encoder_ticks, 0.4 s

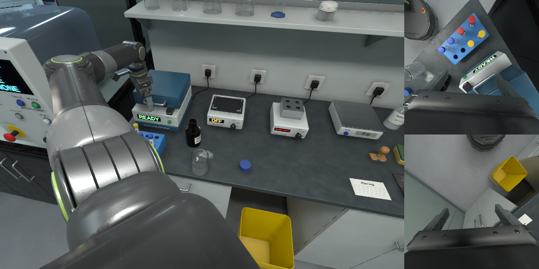R joints 49 12 68 14 -116 8, 641 -234 219, 0 0 -100, 0 100 0, 110. L joints -11 84 53 92 -78 -41, 278 787 217, 0 0 -100, 0 100 0, 110. Torso joints 906. Camera 100 71 738, 38 58 -72, 84 -54 0
2604,2180,2824,2207,732,2143,110,1922,3002,2646,3095,1162,1582,110,906

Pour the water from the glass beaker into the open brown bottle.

2604,2180,2825,2207,730,2142,110,1916,3003,2668,3097,1160,1613,110,906
